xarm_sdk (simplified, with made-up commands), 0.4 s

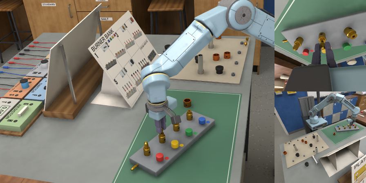R 574 345 85, 0 0 -100, -42 -91 0, 12. Base. Camera 261 1320 860, 31 -80 -52, -95 -30 -11
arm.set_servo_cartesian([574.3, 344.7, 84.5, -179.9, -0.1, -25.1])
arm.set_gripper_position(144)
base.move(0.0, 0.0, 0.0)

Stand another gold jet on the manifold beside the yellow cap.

arm.set_servo_cartesian([573.6, 345.2, 81.8, -179.9, -0.1, -25.1])
arm.set_gripper_position(68)
